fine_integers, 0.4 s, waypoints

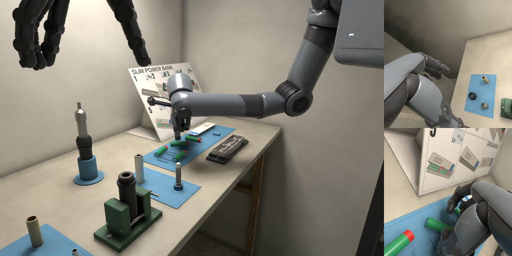R 452 -418 840, 0 0 -100, -19 -98 0, 14, tips 17 25 108, 26 67 109, 6 44 75, -13 40 67. L 602 72 1142, 0 0 -100, -100 0 0, 96, tips 17 13 122, 29 -106 123, 6 -107 125, -18 -107 121. Base. Camera 529 403 1159, -14 -93 -33, -99 15 1
45214,-41786,83970,-31237,3021,53,1369,1746,2527,10758,2583,6729,10874,560,4363,7521,-1309,4011,6702,60203,7225,114191,22210,-22218,-7,9600,1685,1264,12196,2906,-10598,12349,560,-10690,12459,-1799,-10703,12099,0,0,0

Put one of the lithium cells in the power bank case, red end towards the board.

44290,-42485,83948,-31251,2793,-34,1376,1741,2517,10708,2577,6673,10886,560,4367,7459,-1307,4085,6652,60201,7246,114180,22212,-22216,-4,9600,1684,1264,12196,2906,-10598,12349,560,-10690,12459,-1799,-10703,12099,-1,0,2
